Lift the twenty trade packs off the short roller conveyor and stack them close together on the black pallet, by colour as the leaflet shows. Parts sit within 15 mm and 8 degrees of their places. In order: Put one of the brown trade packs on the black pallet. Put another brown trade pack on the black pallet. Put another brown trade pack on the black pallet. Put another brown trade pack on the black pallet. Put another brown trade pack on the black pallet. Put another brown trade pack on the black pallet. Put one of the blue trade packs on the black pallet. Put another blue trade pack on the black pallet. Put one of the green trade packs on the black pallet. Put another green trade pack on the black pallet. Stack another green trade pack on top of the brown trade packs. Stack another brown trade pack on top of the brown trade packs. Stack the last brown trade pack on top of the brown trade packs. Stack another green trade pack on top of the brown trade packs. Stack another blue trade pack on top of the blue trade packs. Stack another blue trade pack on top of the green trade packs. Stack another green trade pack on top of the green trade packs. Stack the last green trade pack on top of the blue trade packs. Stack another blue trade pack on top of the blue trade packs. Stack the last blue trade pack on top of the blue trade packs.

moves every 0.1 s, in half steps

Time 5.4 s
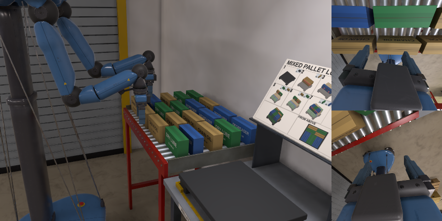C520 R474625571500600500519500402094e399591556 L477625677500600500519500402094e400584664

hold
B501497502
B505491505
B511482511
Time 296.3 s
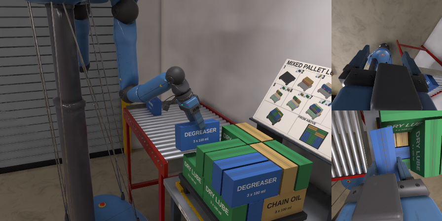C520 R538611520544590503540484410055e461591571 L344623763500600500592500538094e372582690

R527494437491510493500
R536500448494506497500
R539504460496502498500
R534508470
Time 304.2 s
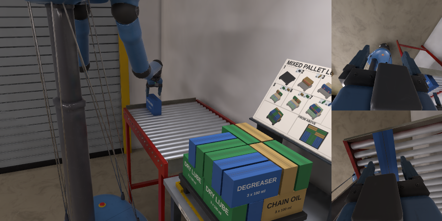C520 R481640721488594531594500535076e471575624 L344623763500600500592500538094e372582690

R500534502
R502530500502500500500
R502524500
R500518500
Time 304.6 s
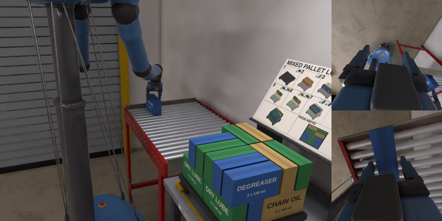C520 R481647721488594532594500535076e471573626 L344623763500600500592500538094e372582690

hold
hold
R500500498500500500460
R500500498500500500460
R500500500500500500460
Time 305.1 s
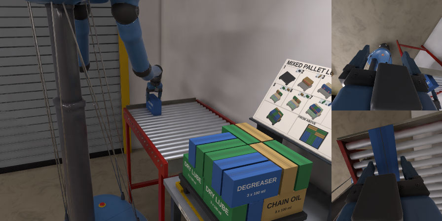C520 R481647721488594532594500535076e471573626 L344623763500600500592500538094e372582690

hold
hold
R500498498500500500460
R500498498500500500490
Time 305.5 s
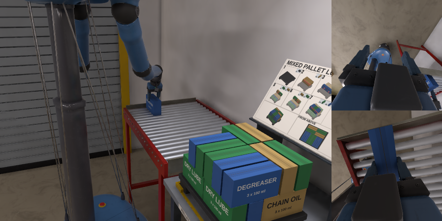C520 R481647721488594532594500535055e471573626 L344623763500600500592500538094e372582690

R500498500500500500490
R500498500500500500490
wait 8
R500488500
R502478498
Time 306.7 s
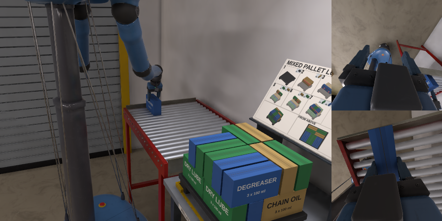C520 R481647721488594532594500535055e471573626 L344623763500600500592500538094e372582690

R507468493500502498500
R514460480500504498500
R522458468500506498500
R527464457
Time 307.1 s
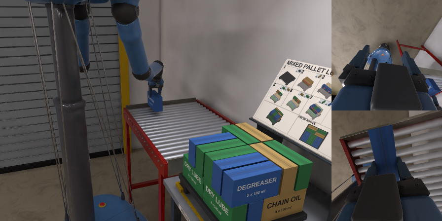C520 R484639717490594532595499532055e471577620 L344623763500600500592500538094e372582690

R533470443498504500500
R538472430496504500500
R541472420496502500500
R544472412496502500500
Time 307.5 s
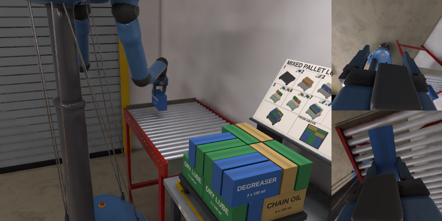C520 R492633702491595530595499530055e472583609 L344623763500600500592500538094e372582690

R547472407494502499500
R547474405494502499500
R547476405494504497500
R547478405494508497500
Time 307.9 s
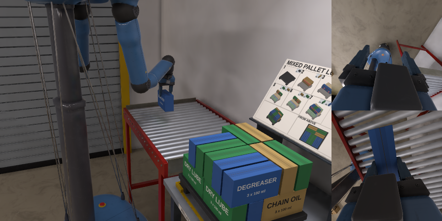C520 R503627682493596527596499528055e471588596 L344623763500600500592500538094e372582690

R545480405496510500500
R545480403496512500500
R548482401496514498500
R548484401498516498500
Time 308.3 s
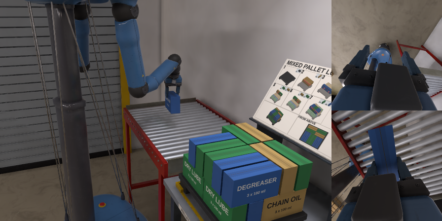C520 R514623660496597525598499519055e469590585 L344623763500600500592500538094e372582690

R547486403498520498500
R547486405498520498500
R547486405498520500500
R547486403498524498500
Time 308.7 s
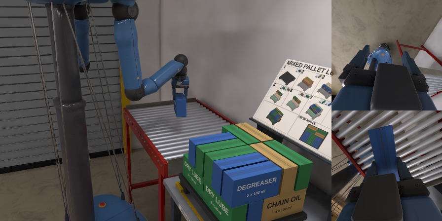C520 R524620639501597524600498504055e465591578 L344623763500600500592500538094e372582690

R547486403496524498500
R546486401498524498500
R544486400498526498500
R542486400498528498500
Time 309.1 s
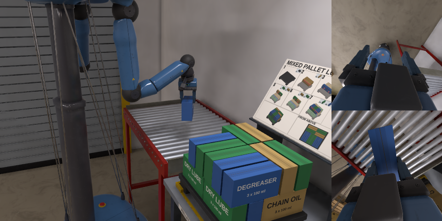C520 R535617618507597523599497485055e463591574 L344623763500600500592500538094e372582690

R540484400498528496500
R534484397498528496500
R528484395498530496500
R524482394498532496500
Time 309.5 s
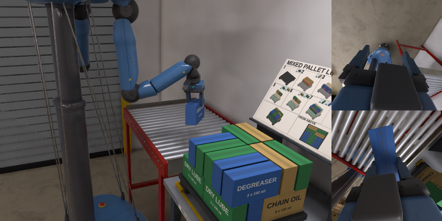C520 R543614595514597520593494464055e462591573 L344623763500600500592500538094e372582690

R516480395499534494500
R508478394499534494500
R500476393499536494500
R494472393499536492500
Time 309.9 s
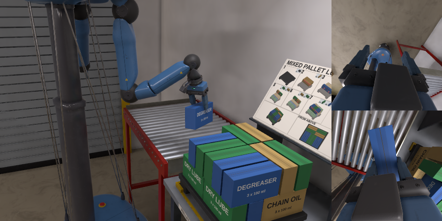C520 R545610572523596515580490441055e461591572 L344623763500600500592500538094e372582690

R484472395499536492500
R473472398497536492500
R469474404497536492500
R470474410497534492500
